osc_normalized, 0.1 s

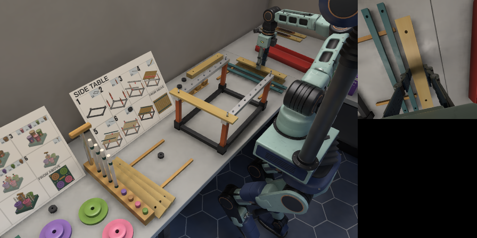R 395 -416 60, 0 0 -100, 0 -100 0, 40. Base. Camera -172 908 880, 49 -55 -67, -75 -67 0

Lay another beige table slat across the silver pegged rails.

[0.001, 0.000, 0.139, 0.000, 0.000, 0.000, 0.56, 0.000, 0.000, 0.000]
